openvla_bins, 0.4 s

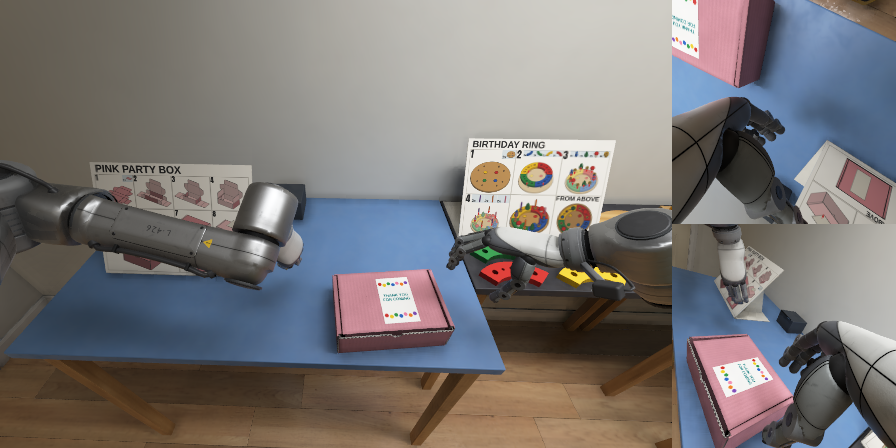R 259 103 532, -30 69 65, -65 -65 39, 73, tips 11 6 134, 25 96 136, 7 96 135, -11 96 131. L -161 53 619, -63 -1 78, -66 -52 -54, 104, tips 9 10 133, 25 -113 134, 7 -112 135, -11 -113 131. Base. Head 0 41. Camera 1431, 0 -75 -66

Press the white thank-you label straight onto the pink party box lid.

149 118 116 128 128 128 254 127 119 127 128 136 128 128 138 128 128 138 128 128 128 128 128 128 128 255 128 128 128 128 128 128 128 128 128 128 128 128 128 128 128 128 128
